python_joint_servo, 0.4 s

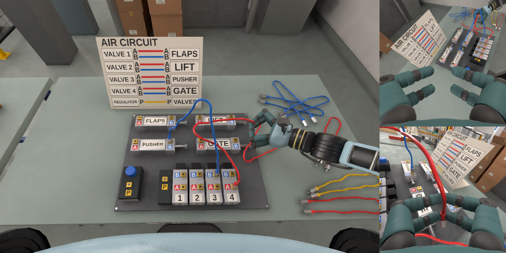R joints 50 82 -90 115 -161 -19 -67, 446 -192 984, 54 77 -34, 84 -48 26, 0, tips 19 -5 107, 19 7 108, -19 11 108, -19 -10 108. L joints 59 120 -51 114 149 -67 20, 381 381 1241, 45 -60 -66, -86 -50 -13, 26, tips 19 21 109, 19 -21 109, -19 -21 109, -19 21 109. Torso joints 791. Base. Head 0 57. Camera 121 0 1478, 54 0 -84, 0 -100 0
right.servo_j([0.864, 1.426, -1.578, 2.001, -2.813, -0.325, -1.164])
right.gripper.move(0.000)
right.move_thumb(0.019, -0.005, 0.107)
right.move_index(0.019, 0.007, 0.108)
right.move_middle(-0.019, 0.011, 0.108)
right.move_ring(-0.019, -0.010, 0.108)
left.servo_j([1.033, 2.091, -0.888, 1.985, 2.601, -1.163, 0.341])
left.gripper.move(0.026)
left.move_thumb(0.019, 0.021, 0.109)
left.move_index(0.019, -0.021, 0.109)
left.move_middle(-0.019, -0.021, 0.109)
left.move_ring(-0.019, 0.021, 0.109)
torso.move(0.791)
base.move(0.000, 0.000, 0.000)
head.move(0.000, 0.997)

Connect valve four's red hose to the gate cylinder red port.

right.servo_j([1.179, 0.962, -1.967, 1.512, -2.885, -0.913, -0.880])
right.move_thumb(0.019, 0.003, 0.101)
right.move_index(0.019, -0.006, 0.097)
right.move_middle(-0.019, -0.003, 0.098)
right.move_ring(-0.019, 0.003, 0.098)
left.servo_j([1.034, 2.091, -0.891, 1.986, 2.601, -1.162, 0.338])
left.move_index(0.019, -0.022, 0.109)
left.move_middle(-0.019, -0.022, 0.109)
left.move_ring(-0.019, 0.022, 0.109)
head.move(-0.002, 0.996)
